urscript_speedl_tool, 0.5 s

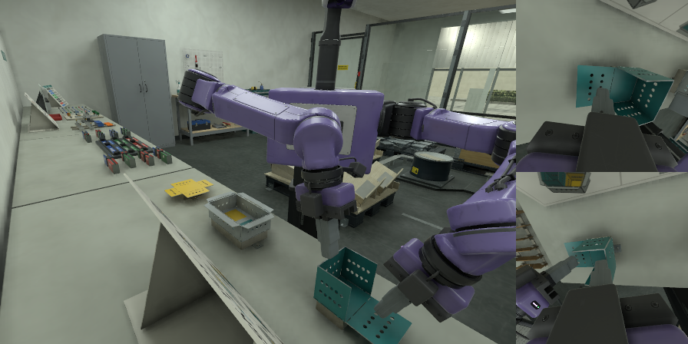R 136 295 388, 16 97 -20, -62 25 74, 0. L 219 357 319, -32 91 27, -56 -41 72, 0. Base. Camera 426, 1 35 94, 100 -2 0

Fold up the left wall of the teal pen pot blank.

speedl(in_tool([-0.016, -0.008, 0.164, -0.05, 0.00, 0.00]), a=5) # right
rq_move(255) # right
speedl(in_tool([-0.011, -0.111, 0.023, -0.36, 0.08, 0.04]), a=5) # left
rq_move(254) # left
set_base([0.000, 0.000, 0.000])
